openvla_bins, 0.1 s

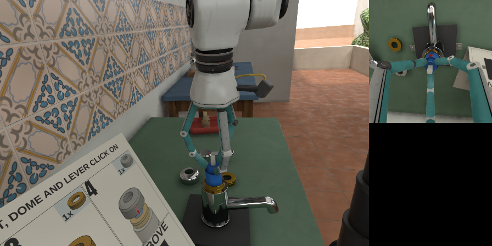R 61 85 481, 6 86 50, -71 39 -58, 19, tips 0 -15 198, 14 8 199, -15 9 199. Base. Camera 426, -8 -92 -39

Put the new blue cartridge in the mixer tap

129 132 129 128 128 128 7 128 128 128 128 128 128 128 128 128 128 128 128
